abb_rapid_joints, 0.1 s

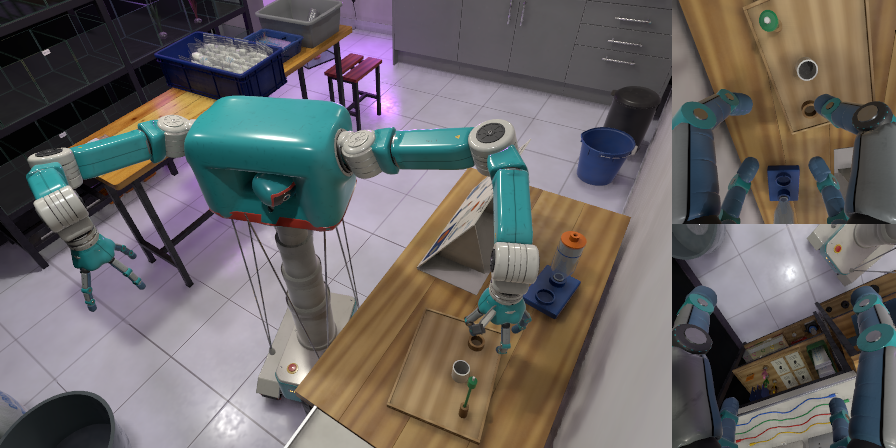R joints 95 50 -65 85 -78 104 147, 494 -189 354, 0 0 -100, 0 100 0, 126, tips 0 -73 123, 72 0 123, 0 72 123, -72 0 123. L joints 83 103 -92 84 -72 81 -78, 379 621 251, 0 -1 -100, 28 -96 1, 69, tips 0 41 124, 42 0 123, 0 -41 123, -41 0 123. Torso joints 510. Base. Camera 930 525 1083, -66 -26 -70, -27 96 -10
T_ROB_R: MoveAbsJ [95.0,50.2,-64.9,84.7,-78.0,103.6,146.8], vmax, fine, tool0;
T_ROB_R: g_MoveTo 126.1;
T_ROB_R: Set_thumb [0.0,-72.6,123.2];
T_ROB_R: Set_index [72.4,0.0,123.3];
T_ROB_R: Set_middle [0.0,72.4,123.3];
T_ROB_R: Set_ring [-72.4,0.0,123.3];
T_ROB_L: MoveAbsJ [82.9,103.1,-91.7,84.3,-71.7,81.4,-77.7], vmax, fine, tool0;
T_ROB_L: g_MoveTo 68.9;
T_ROB_L: Set_thumb [0.0,40.8,123.6];
T_ROB_L: Set_index [41.7,0.0,122.8];
T_ROB_L: Set_middle [0.0,-41.5,122.7];
T_ROB_L: Set_ring [-41.2,0.0,123.1];
Set_torso [510.1];
Set_base [0.0,0.0,0.0];

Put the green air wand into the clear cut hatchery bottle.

T_ROB_R: MoveAbsJ [95.1,50.2,-64.9,84.6,-77.9,103.7,146.8], vmax, fine, tool0;
T_ROB_R: Set_middle [0.0,72.3,123.3];
T_ROB_R: Set_ring [-72.3,0.0,123.3];
T_ROB_L: MoveAbsJ [87.6,95.4,-96.4,79.5,-71.0,80.5,-75.1], vmax, fine, tool0;
T_ROB_L: g_MoveTo 68.8;
T_ROB_L: Set_thumb [0.0,41.0,123.6];
T_ROB_L: Set_index [42.1,0.0,122.6];
T_ROB_L: Set_middle [0.0,-41.1,122.6];
T_ROB_L: Set_ring [-41.3,0.0,123.1];
Set_torso [509.2];
